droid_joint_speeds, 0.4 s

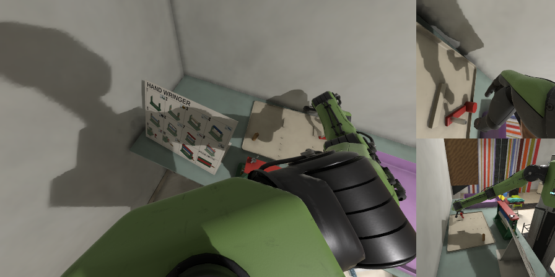R joints 8 55 53 -84 43, 242 -736 61, -70 -14 -70, 19 -98 1, 35, tips 15 12 125, 15 81 126, 6 44 74, -10 40 66. Torso joints 697. Base. Camera 109 -19 671, 42 -13 -90, -29 -96 0

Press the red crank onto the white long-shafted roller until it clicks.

[-0.03, -0.06, -0.15, 0.20, 0.05, 0.73, 0.000, 0.005, -0.001, 0.001, -0.010, -0.001, 0.001, -0.003, 0.001, 0.000, 0.000, 0.000, 0.000, 0.000, 0.000, 0.000]
